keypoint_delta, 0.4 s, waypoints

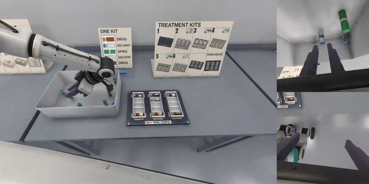R 362 165 84, 0 100 0, 98 0 -17, 128. L -334 416 320, -82 57 -2, 2 0 -100, 25. Base. Head 10 52. Camera 487, 0 79 61, 100 0 0

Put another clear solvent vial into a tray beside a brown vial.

R501501501 L500534500 B500500500 E501500
